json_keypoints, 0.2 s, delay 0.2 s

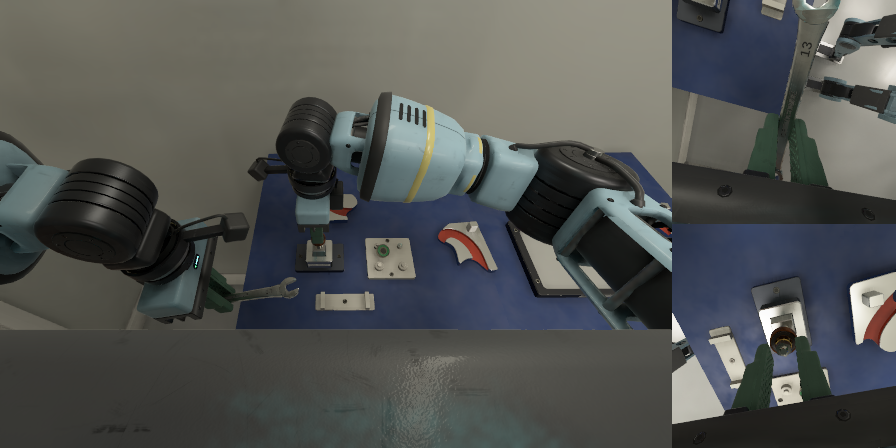R 423 33 105, 0 0 -100, 100 0 0, 22. L 278 160 143, 1 -21 -98, -100 -7 0, 12. Base. Head 0 54. Camera 114 0 552, 59 0 -81, 0 -100 0
{"right": {"points": [423.6, 33.7, 224.6, 402.1, 33.2, 104.7, 444.5, 33.3, 104.6]}, "left": {"points": [276.2, 184.7, 260.6, 261.9, 159.0, 143.1, 294.1, 161.2, 143.2]}, "base": [0.0, 0.0, 0.000], "head": [0.000, 0.944]}

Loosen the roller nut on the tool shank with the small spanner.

{"right": {"points": [422.9, 32.8, 220.2, 402.3, 33.2, 100.1, 444.6, 33.4, 100.3]}, "left": {"points": [276.3, 184.9, 260.8, 268.1, 159.5, 143.3, 288.0, 160.8, 143.4]}, "head": [0.000, 0.943]}
